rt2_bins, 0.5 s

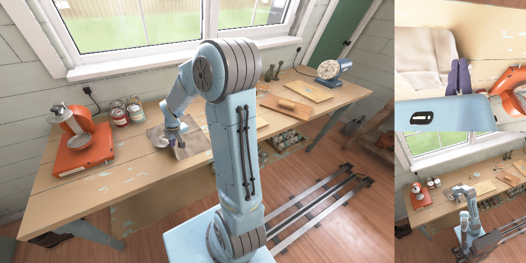R 466 61 1004, 0 13 -99, -30 95 12, 2. Base. Camera 13 149 1526, 64 -31 -70, -43 -90 0

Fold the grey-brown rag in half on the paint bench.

0 127 77 137 145 143 62 255 128 128 128
